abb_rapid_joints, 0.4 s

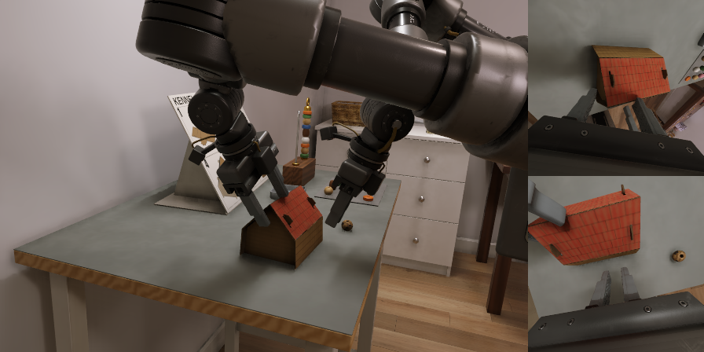R joints 122 -16 -111 118 -62 -2 34, 403 57 74, 34 4 -94, 13 -99 0, 20. L joints 106 36 -107 103 -57 35 165, 486 148 104, -24 -47 -85, 5 -88 47, 67. Torso joints 616. Camera 112 774 346, 51 -82 -25, -84 -54 4
T_ROB_R: MoveAbsJ [121.9,-15.9,-111.0,117.7,-61.6,-2.4,34.4], vmax, fine, tool0;
T_ROB_R: g_MoveTo 19.8;
T_ROB_L: MoveAbsJ [106.5,36.2,-107.0,103.0,-56.8,34.7,164.8], vmax, fine, tool0;
T_ROB_L: g_MoveTo 66.8;
Set_torso [615.9];

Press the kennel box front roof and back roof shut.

T_ROB_R: MoveAbsJ [125.7,-9.3,-107.5,122.4,-61.9,2.1,33.3], vmax, fine, tool0;
T_ROB_R: g_MoveTo 54.4;
T_ROB_L: MoveAbsJ [108.7,35.7,-106.2,102.0,-59.0,37.3,164.8], vmax, fine, tool0;
T_ROB_L: g_MoveTo 77.5;
